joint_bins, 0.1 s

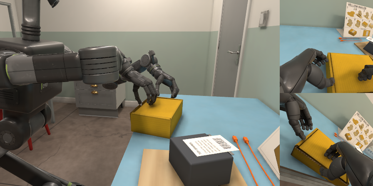R joints 105 11 -93 107 53 -102 108, 498 18 84, 12 -3 -99, 96 -26 12, 37, tips 16 22 124, 20 74 126, 4 74 125, -12 75 121, -27 72 109. L joints 59 35 -32 94 71 -68 44, 592 112 87, -12 -70 -70, -99 11 6, 52, tips 16 -12 124, 21 -79 125, 4 -79 125, -13 -80 122, -28 -82 110. Torso joints 181. Base. Camera 508 -766 356, -4 96 -29, 100 4 0

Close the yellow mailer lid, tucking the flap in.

131 122 119 131 121 122 140 98 128 127 128 128 128 128 128 128 128 128 128 128 128 130 128 128 128 128 128 128 128 128 99 128 127 128 128 128 128 128 128 128 128 128 128 128 128 128 128 128 128 128
